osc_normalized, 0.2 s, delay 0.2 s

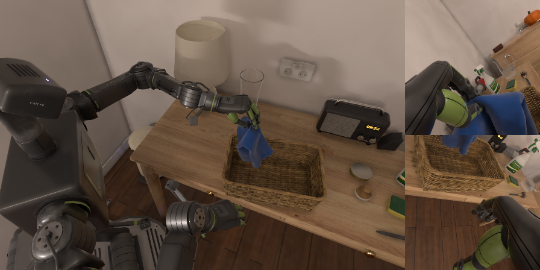R 397 -251 181, 0 -1 -100, 98 21 0, 89, tips 15 -5 124, 21 99 125, 4 99 125, -13 99 121, -28 98 105. L 604 -48 308, 55 -37 -75, -62 41 -67, 0, tips 15 -33 123, 22 -48 125, 5 -49 127, -13 -47 121, -28 -49 109. Camera 263 -506 863, 23 64 -73, 93 -36 -3

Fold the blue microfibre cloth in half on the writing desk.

[0.000, 0.000, 0.000, 0.000, 0.000, 0.000, -0.85, 0.000, 0.000, 0.000, 0.000, 0.000, 0.000, 0.000, 0.000, 0.000, 0.000, 0.000, 0.000, 0.000, 0.000, 0.000, 0.233, -0.128, -0.031, 0.000, 0.000, 0.000, 1.00, 0.000, 0.000, 0.000, 0.000, 0.000, 0.000, 0.000, 0.000, 0.000, 0.000, 0.000, 0.000, 0.000, 0.000, 0.000]
